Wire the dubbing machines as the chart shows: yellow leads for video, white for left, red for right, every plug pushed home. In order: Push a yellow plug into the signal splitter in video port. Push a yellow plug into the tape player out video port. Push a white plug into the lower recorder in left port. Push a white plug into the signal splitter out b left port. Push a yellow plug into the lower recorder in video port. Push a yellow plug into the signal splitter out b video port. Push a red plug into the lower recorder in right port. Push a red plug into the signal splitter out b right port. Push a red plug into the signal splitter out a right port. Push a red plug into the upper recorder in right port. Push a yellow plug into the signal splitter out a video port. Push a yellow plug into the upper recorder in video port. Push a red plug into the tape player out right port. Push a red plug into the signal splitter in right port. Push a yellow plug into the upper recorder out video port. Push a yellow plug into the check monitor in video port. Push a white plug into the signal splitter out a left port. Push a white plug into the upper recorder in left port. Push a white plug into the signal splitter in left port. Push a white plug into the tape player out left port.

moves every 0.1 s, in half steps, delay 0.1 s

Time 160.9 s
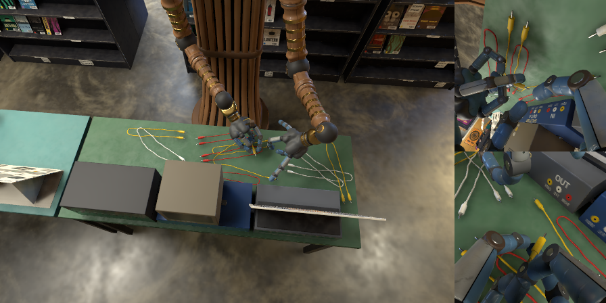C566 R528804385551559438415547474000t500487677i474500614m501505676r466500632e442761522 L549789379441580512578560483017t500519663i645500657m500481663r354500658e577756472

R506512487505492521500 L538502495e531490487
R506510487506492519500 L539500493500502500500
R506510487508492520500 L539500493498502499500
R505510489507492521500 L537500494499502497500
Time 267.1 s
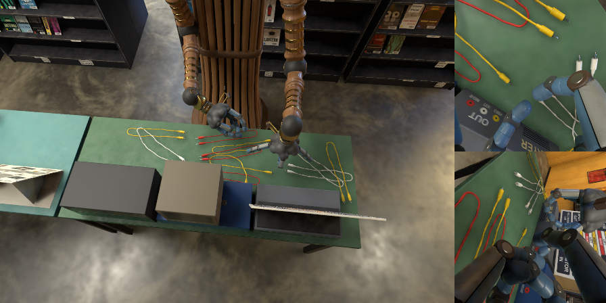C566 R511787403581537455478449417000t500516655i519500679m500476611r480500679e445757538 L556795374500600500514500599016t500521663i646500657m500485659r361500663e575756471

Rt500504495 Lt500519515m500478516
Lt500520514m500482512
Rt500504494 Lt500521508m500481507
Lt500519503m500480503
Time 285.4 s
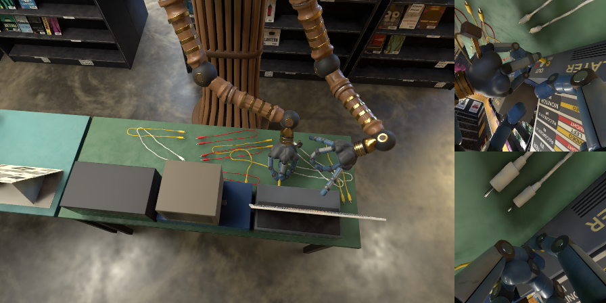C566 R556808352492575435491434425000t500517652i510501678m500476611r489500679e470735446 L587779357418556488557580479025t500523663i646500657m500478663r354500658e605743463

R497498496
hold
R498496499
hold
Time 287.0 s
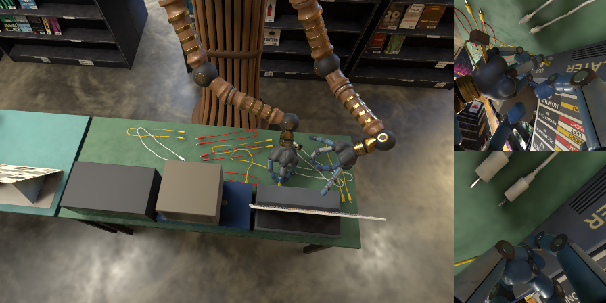C566 R556807349492576435491435425000t500517652i509497678m500476611r489496679e471734445 L588779357418556488557580479025t500523663i646500657m500478663r354500658e606743463

hold
hold
hold
R494498490497502501500
R492498489
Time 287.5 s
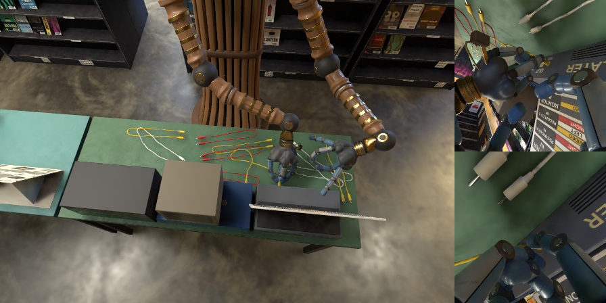C566 R555807349492576435491435425000t500517652i509496678m500476611r489495679e471734445 L588779357418556488557580479025t500523663i646500657m500478663r354500658e606742463

R493498487t500502499i494506497r508507495
R493498487t500502500i491509494r511511493
Ri488511492r515511491
Rt500502500i485511490r516511490
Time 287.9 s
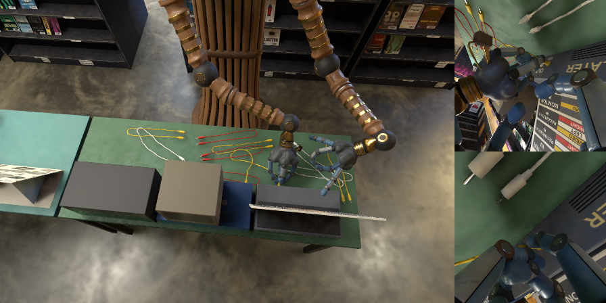C566 R555807348491575435491434425000t500517653i509497678m500476611r488496679e472733444 L588779357418556488557580479025t500523663i646500657m500478663r354500658e606742463

Rt500502500i485511490r516511490
Rt500502498i485511491r516511490
hold
R496494494
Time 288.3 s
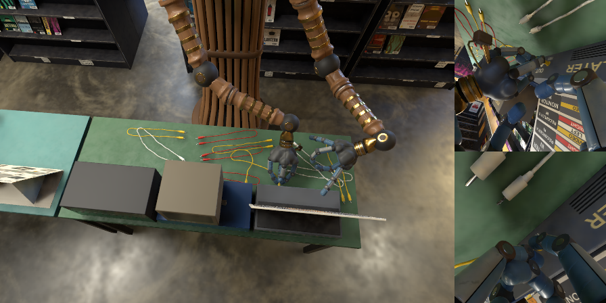C566 R555808348491576435491434425000t500515656i510500677m500476611r489499678e472733444 L588779357418556488557580479025t500523663i646500657m500478663r354500658e606743463

R498496499
R499496502
R500496504
R500496504e504492491
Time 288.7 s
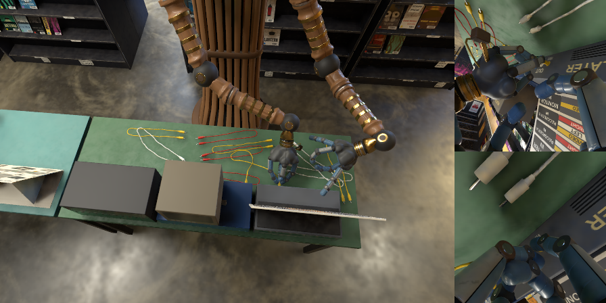C566 R556808349491575435491434425000t500516655i510504677m500476611r489503679e472734445 L587779357418556488557580479025t500523663i646500657m500478663r354500658e605743463

R500496504
hold
hold
hold
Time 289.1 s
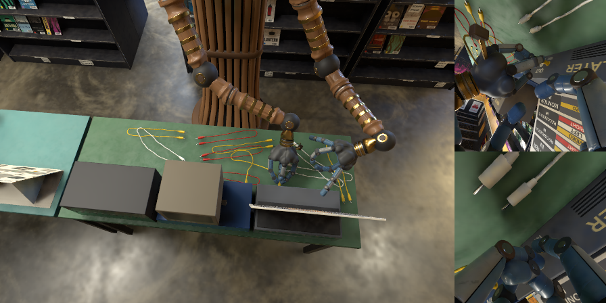C566 R556809350491575435490434425000t500516655i509507677m500476611r489506679e471734444 L587779357418556488557580479025t500523663i646500657m500478663r354500658e605743463

Ri507500501r493500501
hold
Rt500502499i507500501r493500501
Rt500503498i507498501r495498500
R498498504t500504495i503495500r499496500
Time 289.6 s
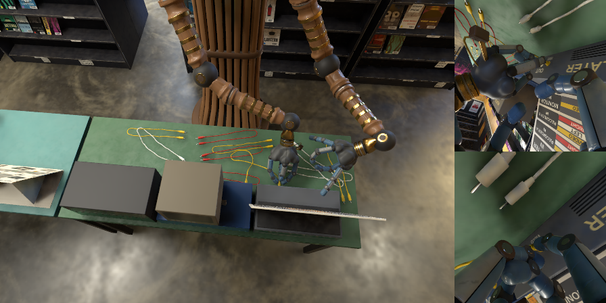C566 R556808350491575435491434426000t500515656i515507678m500476611r483506679e472733444 L587779357418556488557580479025t500523663i646500657m500478663r354500658e605743463

Ri501495501r501495500
Rt500504494i499496501
Rr501498500
Ri499498500
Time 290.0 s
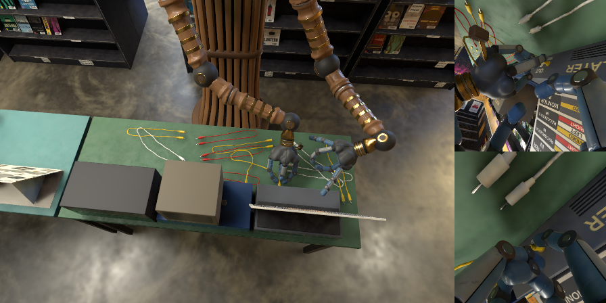C566 R556808350491575434491434426000t500517652i518501679m500476611r482501679e472733444 L588779357418556488557580479025t500523663i646500657m500478663r354500658e606743463

hold
Rt500502498
Rt500502499
R497494505
R499474520t500502499
R497452537t500502499
R486438555t500502500
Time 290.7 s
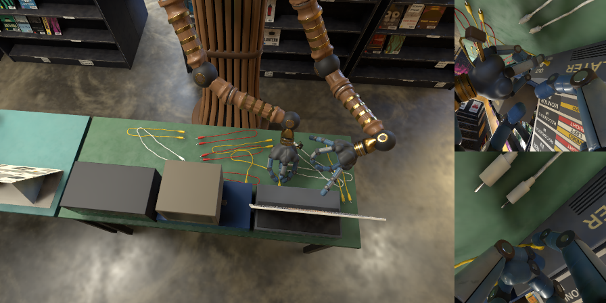C566 R556806351491575434491434426000t500517653i517500679m500476611r482501679e470735445 L588779357418556488557580479025t500523663i646500657m500478663r354500658e606743463

R472434564501500498500t500502500 L497496505501500498500
R453448563499496493500r500499500 L493498523504494496500
R433464558500492487500t500504495 L486498542509486491500
R421476555499492484500 L475498555511480487500
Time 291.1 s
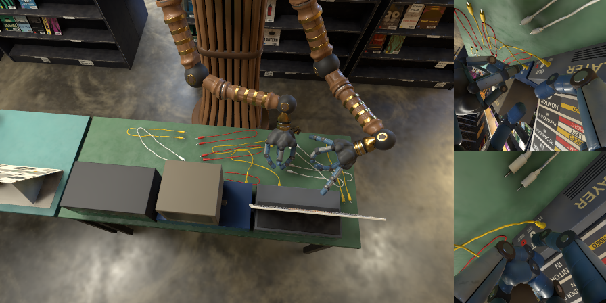C566 R551793364495576435490435425000t500515656i517500679m500476611r482501679e458744453 L587779359419557487558579482025t500523663i646500657m500478663r354500658e604744465

R419482549498492486500t500504494 L470498561513478487500
R422486544499492488500 L464498558513480488500
R425488538499494488500 L462500548513480488500
R427490535499494488500 L460500540515480487500
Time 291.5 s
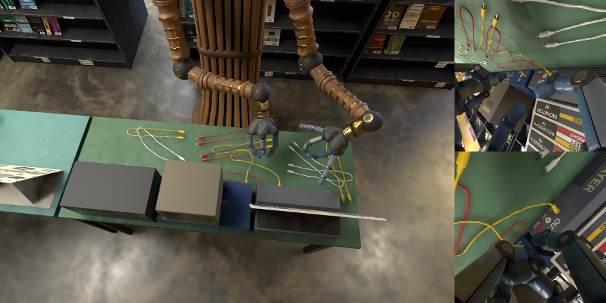C566 R534788374509576435488436424000t500517652i517500679m500476611r482500679e442757476 L582779371428566480567574499025t500523663i646500657m500478663r354500658e590754478

R427490535499494488500 L452500530515480487500
R427490535497494487500t500502499 L443500521514482489500
R422492535497494487500 L434498516514480489500
R411494536499494488500t500502499 L420496512516478486500
